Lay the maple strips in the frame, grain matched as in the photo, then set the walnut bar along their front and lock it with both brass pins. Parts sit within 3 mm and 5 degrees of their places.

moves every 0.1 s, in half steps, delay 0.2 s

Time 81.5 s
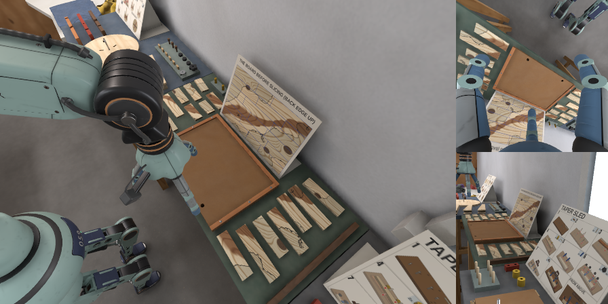C557 R470608302501600500441500581142t500418647i571541647m429541647e386527289

hold
B504500498
B513499494
B527497488
B540495482
B550493478
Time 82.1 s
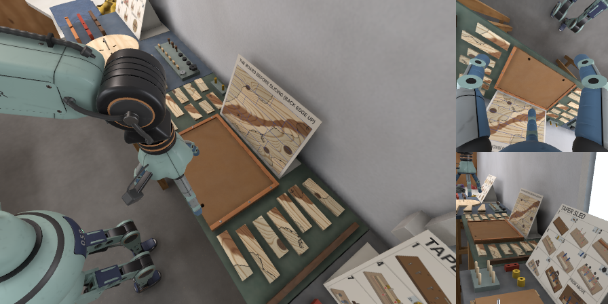C557 R474608303501600501442500582142t500418647i571541647m429541647e391527292

B557493475
B561492472
B562492471
B560492473
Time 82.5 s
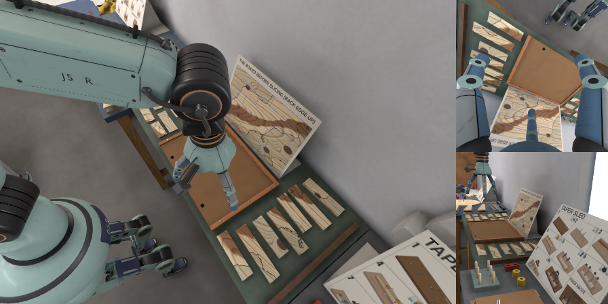C557 R497608306501600500449500586142t500418647i571541647m429541647e412527301

B554493476
B546494479
B536496483
B523497489
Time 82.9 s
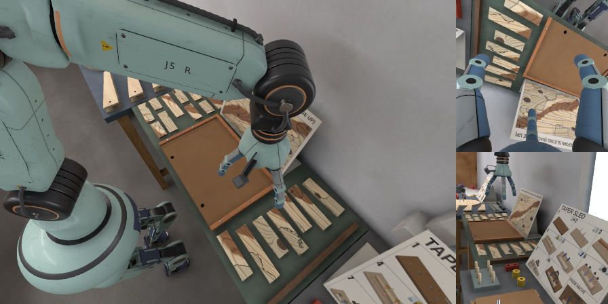C557 R521608307501600500455500589142t500418647i571541647m429541647e435527308

B510499495
hold
hold
hold
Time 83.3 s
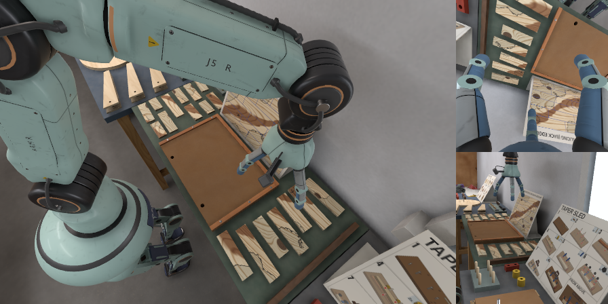C557 R526608307501600500457500590142t500418647i571541647m429541647e441527310

hold
hold
hold
hold
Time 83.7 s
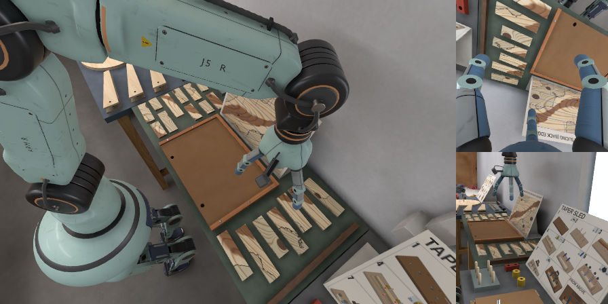C557 R526608307501600500457500590142t500418647i571541647m429541647e440527310

R500504500
R500514500e500514500
R499528499e500532500
R497542500e500544500
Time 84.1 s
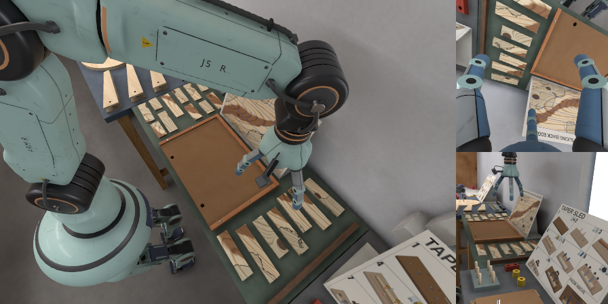C557 R526611307501600500457500590142t500418647i571541647m429541647e441527310

R499548499e501544501
R501548501e503542500
R501544501e501542501
R500540500e501542501
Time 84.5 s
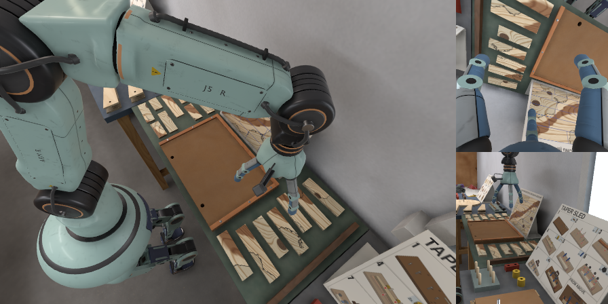C557 R526620307501600500457500590142t500418647i571541647m429541647e441537310

R500540500e501542501
R501540501e501540501
R501540501e501540501
R500542500e501540501
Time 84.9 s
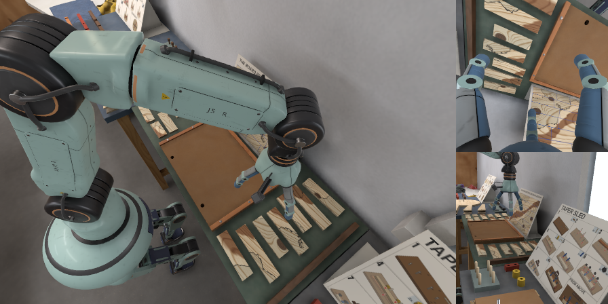C557 R526629307501600500457500590142t500418647i571541647m429541647e441546310

R500540500e500540503
R500530500e498540504
R500516500e497528503
hold
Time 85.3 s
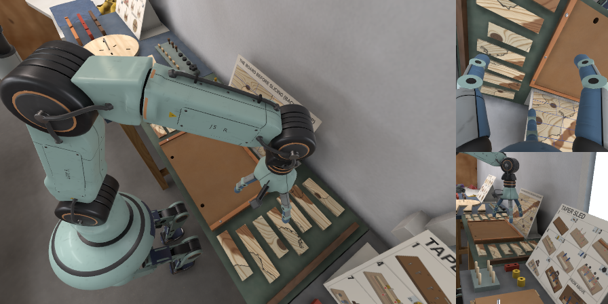C557 R526637307501600500457500590142t500418647i571541647m429541647e441554311

hold
hold
hold
hold
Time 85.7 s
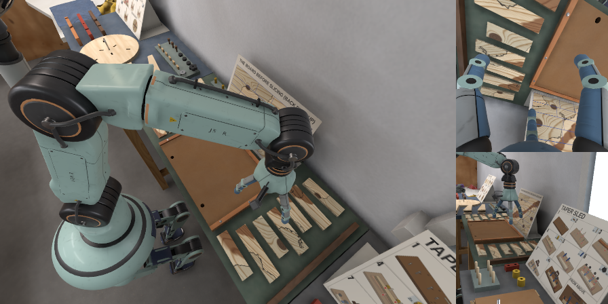C557 R526637307501600500457500590142t500418647i571541647m429541647e441556311

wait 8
R499500501t500501500i499500500m501500500
R490502510t500512500i490494500m510494500
R480506522
R459510544500498500500t500511500i491495500m509495500
R439514564500492500500t500507499i491495499m509495499
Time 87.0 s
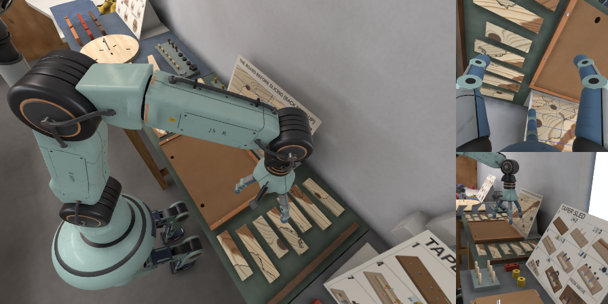C557 R525638308501600500457500590135t500425647i565538647m435538647e439555312

R423516579500478500500t500506500i491495500m509495500
R413520588500464500500t500505500i491495500m509495500
R411520590500450500500t500506500i490494500m510494500
R412520587499440499500t500507500i490494500m510494500
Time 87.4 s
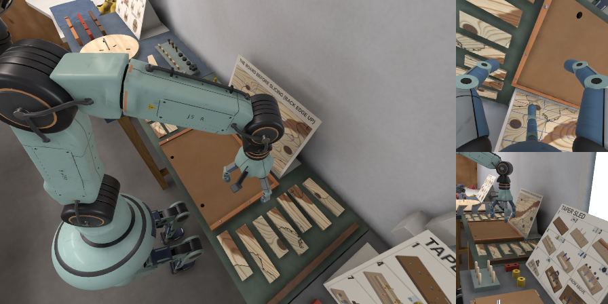C557 R511641323501600500447501585111t500435647i554531647m446531647e426551313

R413520586499434499500t500508500i490494500m510494500
R414520587500434500500t500508500i490494499m510494499
R414520587500434500500t500508500i490494495m510494495
R414520587501434499500t500508500i490495492m510495492
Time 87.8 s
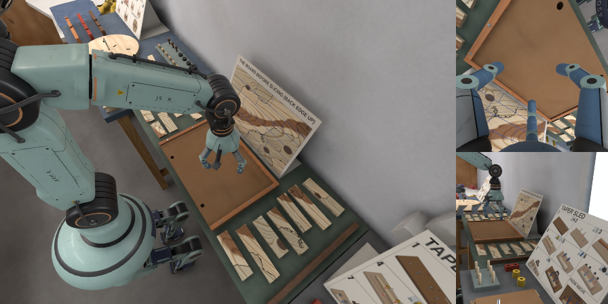C557 R492646342503600498416504554088t500443647i543525647m457525647e416549309

R416520586503434500500t500508500i495497494m505497494
R416522586501434501500t500511495i497499496m503499496
R416522586500434500500t500511493i501500500m499500500
R417520587501434499500t500508499i491494496m509494496
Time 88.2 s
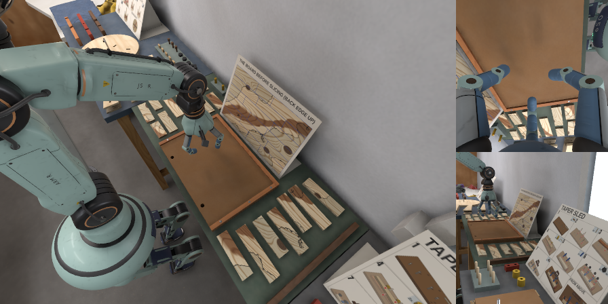C557 R471650363505600500400505502064t500455646i532519640m468519640e416549305

R417520587503438500500t500501500i500500499m500500499
R419522589501442501500t500504498i497498499m503498499
R417524590501456501500t500512493i490495496m510495496
R419530589501472501500t500501496i503502501m497502501
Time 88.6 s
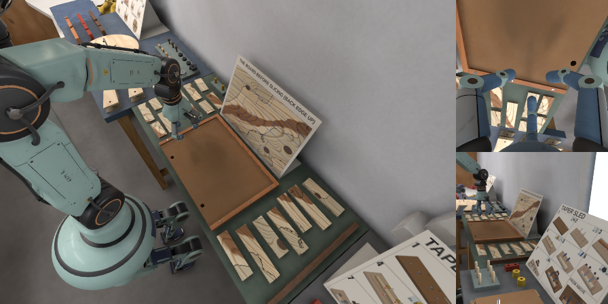C557 R455654379506600502408507461054t500462643i529516638m471516638e421550309

R435540573503486503500
R453548553
R475546529
R491536511503500500500
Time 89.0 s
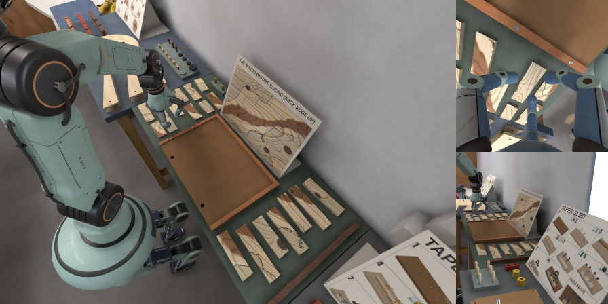C557 R438663397505600503417506445056t500464639i531518639m469518639e425553323

R500520503
hold
hold
hold
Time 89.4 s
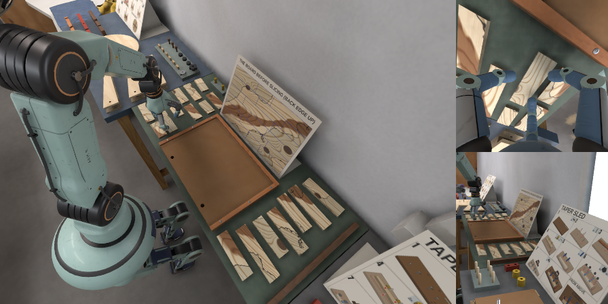C557 R437668398505600504417507445058t500463639i532519639m468519639e425554326

hold
R494504497499500501500
R489506497498500504500
R492508500
R497506500
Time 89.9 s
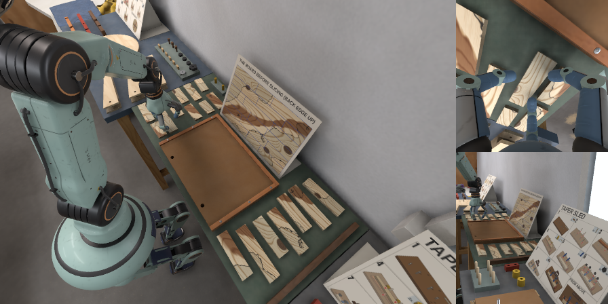C557 R436669398504600504417505445058t500463639i532519639m468519639e425554327

R500508500
R500508500
R506506503
R508502506
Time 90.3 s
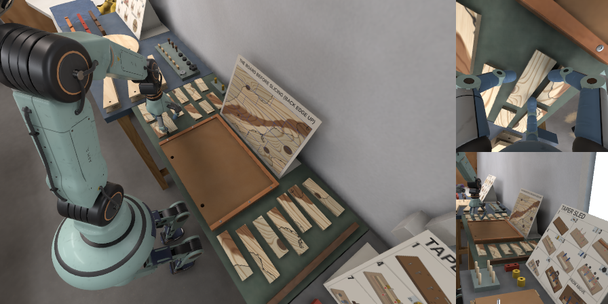C557 R436670398504600504417505445058t500463639i532519639m468519639e426554328

R508500506
R507500504
R501498501
R497498497
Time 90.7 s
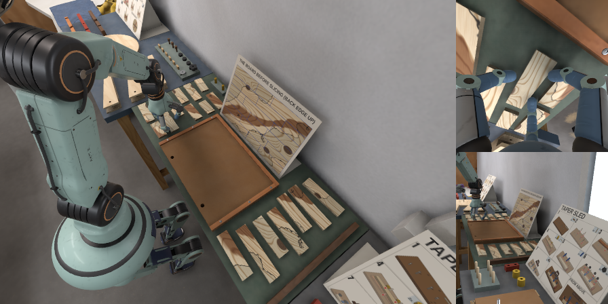C557 R437671399504600504416505445058t500463639i532519639m468519639e426554329

R496496496
R496496498
hold
hold
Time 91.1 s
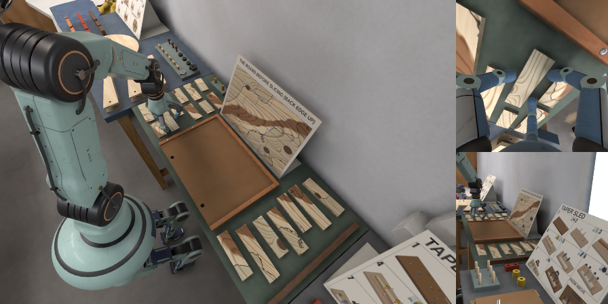C557 R436670399504600504417505445058t500463639i532519639m468519639e426554328

hold
R500504500
R499508499
R499510499
R499508501
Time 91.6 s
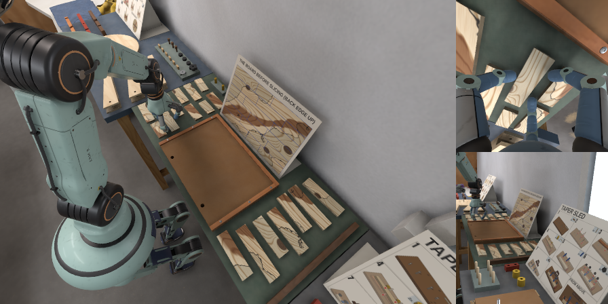C557 R436671398504600504417505445058t500463639i532519639m468519639e426554328

hold
hold
hold
R500504500t500509495i490494494m510494494
R500506500t500506498i497498499m503498499
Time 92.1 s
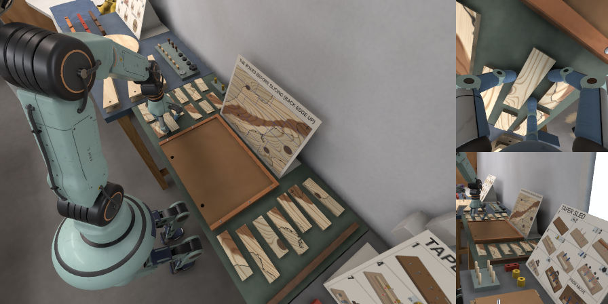C557 R436672399504600504417505445058t500463639i532519639m468519639e426554329

R500508500t500504498i495497498m505497498
R500508500
hold
Rt500502499m502498499
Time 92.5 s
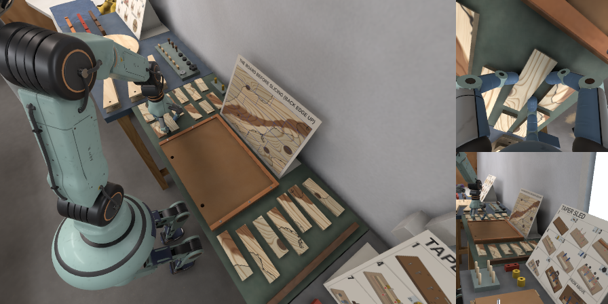C557 R436673399504600504417505445048t500467636i527516636m473516636e426555330

Ri498498499
Rm502498499
R500502500t500504498i497498498m503498498
R500500500t500504497i497498498
R500494500m503497498
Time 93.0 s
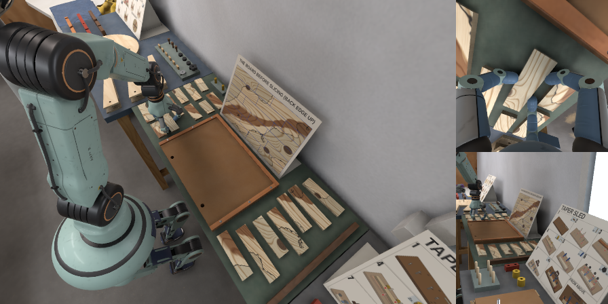C557 R436673399504600504417505445047t500467636i526516635m474516635e426555330

R500488500t500504497i496497496m504497496
R500482500t500507496i495496496m505496495
R500478500
R500476500
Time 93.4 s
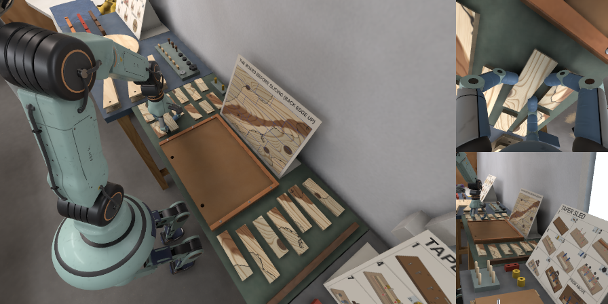C557 R436671399504600504417505445043t500468634i523516632m477515632e426554328

R500476500i498496498m501496499
R500484500
hold
hold
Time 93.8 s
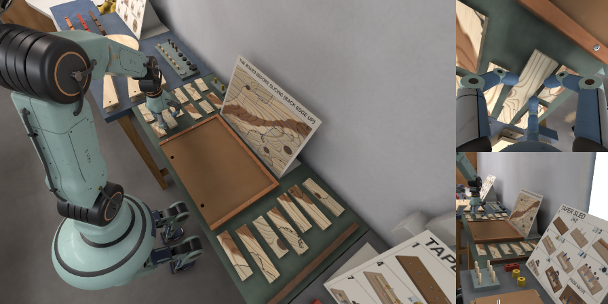C557 R436666399504600504417505445042t500468633i522516632m478516631e425553326

hold
R504488499
R513474496500502500500
R533472488500520500500i499495498
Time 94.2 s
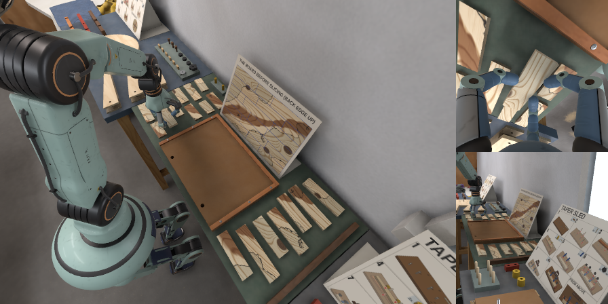C557 R437664398504600504416505445042t500468633i522516632m478516631e425553325

R551478481500544500500
R551486484500570500500
R541494488501592499500
R537498492500602497500
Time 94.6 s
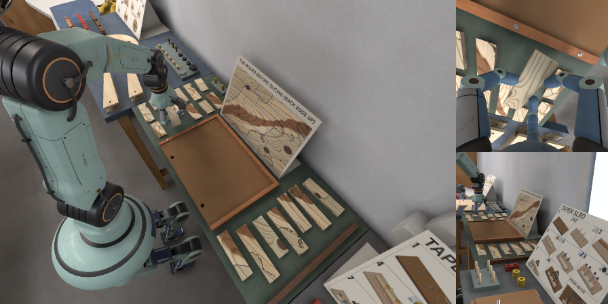C557 R445660395504600503404505473042t500468633i523516631m478516631e425552321

R537500492500602497500
R540500495501602499500
R541500497501604499500i499494499m500495500
R541500497501602499500
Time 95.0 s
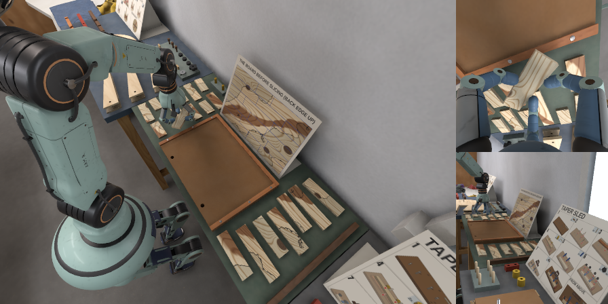C557 R454660394506600500412505548042t500468633i523516631m478516631e427553323

R544500497501602499500
R547502494500602497500
R550502494500604497500
R551500493500604497500
